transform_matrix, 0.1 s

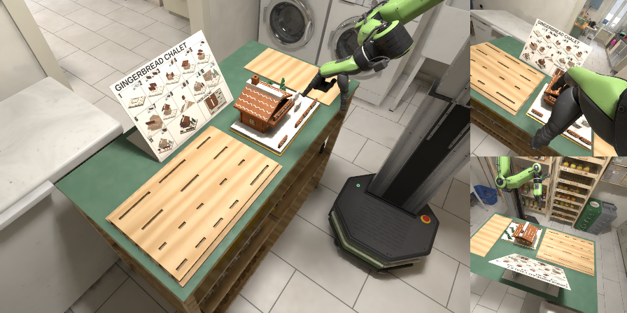R 400 -389 270, 22 0 -98, 10 -100 2, 71, tips 15 -12 123, 15 104 124, 6 44 75, -10 40 66. Base. Camera 1078 -210 836, -50 -37 -78, -58 81 -1
matrix: 0.971 0.096 0.220 0.400 0.098 -0.995 0.000 -0.389 0.219 0.022 -0.975 0.270; gripper: 0.071; thumb: 0.015 -0.012 0.123; index: 0.015 0.104 0.124; middle: 0.006 0.044 0.075; ring: -0.010 0.040 0.066
base: 0.000 0.000 0.000

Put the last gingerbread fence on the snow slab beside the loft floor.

matrix: 0.968 0.096 0.232 0.400 0.098 -0.995 0.004 -0.386 0.231 0.019 -0.973 0.272; thumb: 0.015 -0.011 0.123; index: 0.015 0.106 0.124; middle: 0.006 0.044 0.074; ring: -0.010 0.040 0.065
